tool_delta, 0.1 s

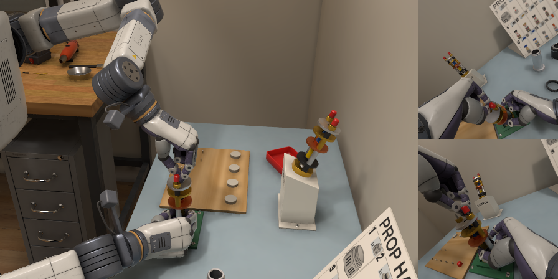R -57 610 744, 16 36 92, 99 -12 -12, 8, tips 22 30 124, 17 62 125, 6 43 72, -10 40 65, -21 39 58. L -57 508 738, 3 100 0, -99 3 11, 0, tips 9 -47 120, 17 -50 124, 7 -45 63, -10 -43 56, -22 -42 51. Base. Camera 1475, 0 50 87, 100 -1 0

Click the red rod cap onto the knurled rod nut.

R488497506502498502501t493500500i498501500m500500500r500500500l500500499 L503500503499500500501t505505505i499494502m499501512r500503510l501503508 B500500500
